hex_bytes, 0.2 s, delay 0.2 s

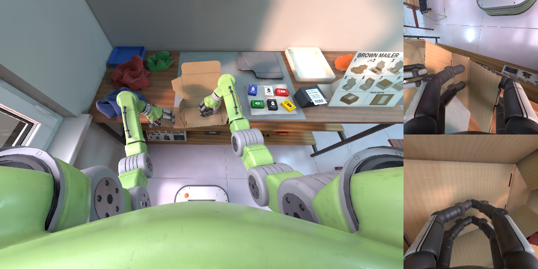R 13 709 494, -43 90 -3, -90 -43 -9, 0, tips 19 -4 144, 18 5 146, -18 5 147, -18 -3 146. L -182 693 422, 57 82 6, -81 58 -8, 22, tips 18 20 147, 18 -19 146, -18 -18 147, -18 20 147. Base. Head 0 64. Camera 725, 0 90 44, 100 0 0

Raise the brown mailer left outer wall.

800800800800800800FFB8008008008008008008008008008008008007FB8018036B47F5812FFF8007707C88008CD79B8008CA79580073479F800800800800800
